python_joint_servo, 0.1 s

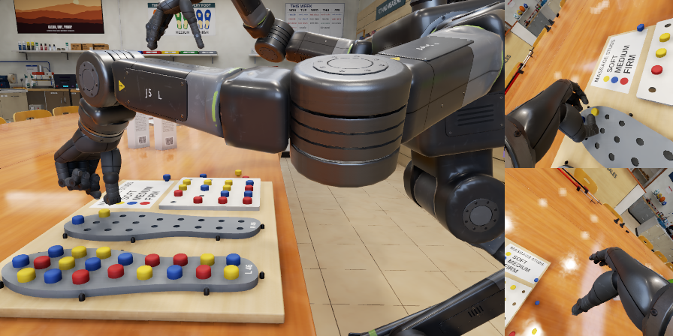R joints 112 27 -64 86 -113 102 -129, 582 -117 323, 0 0 -100, 100 0 0, 96, tips 15 -12 123, 21 106 124, 4 106 125, -13 107 122, -28 104 102. L joints 79 47 -65 83 79 -61 -8, 621 228 42, 0 0 -100, -78 63 0, 12, tips 18 -27 106, 17 -66 107, 7 -44 74, -10 -40 66, -21 -39 60. Torso joints 180. Camera 346 770 230, 6 -97 -22, -100 -6 1
right.servo_j([1.960, 0.467, -1.114, 1.497, -1.974, 1.781, -2.243])
right.gripper.move(0.096)
right.move_thumb(0.015, -0.012, 0.123)
right.move_index(0.021, 0.106, 0.124)
right.move_middle(0.004, 0.106, 0.125)
right.move_ring(-0.013, 0.107, 0.122)
right.move_little(-0.028, 0.104, 0.102)
left.servo_j([1.375, 0.816, -1.132, 1.454, 1.380, -1.064, -0.132])
left.gripper.move(0.012)
left.move_thumb(0.018, -0.027, 0.106)
left.move_index(0.017, -0.066, 0.107)
left.move_middle(0.007, -0.044, 0.074)
left.move_ring(-0.010, -0.040, 0.066)
left.move_little(-0.021, -0.039, 0.060)
torso.move(0.180)

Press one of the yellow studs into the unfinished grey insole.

left.servo_j([1.376, 0.817, -1.154, 1.451, 1.384, -1.043, -0.133])
left.move_middle(0.006, -0.043, 0.073)
